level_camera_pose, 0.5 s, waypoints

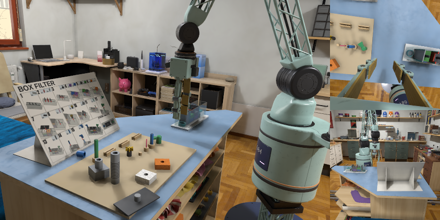R 90 333 1093, 0 100 4, 49 -3 87, 66. Base. Camera 465, 2 29 96, 100 -6 0
R522583523500600504549497587066 B500500500

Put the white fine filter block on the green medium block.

R506587474500600500548500588066
